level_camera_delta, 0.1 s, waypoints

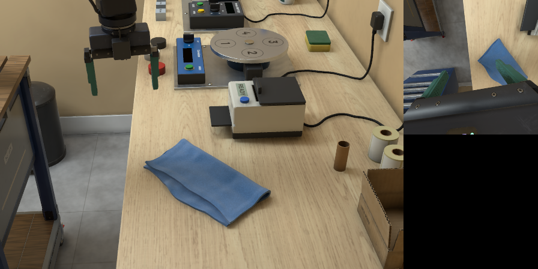R -158 499 923, 0 100 0, 98 0 19, 110. Camera 1574, 0 56 83, 100 1 0

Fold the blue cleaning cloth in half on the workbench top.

done
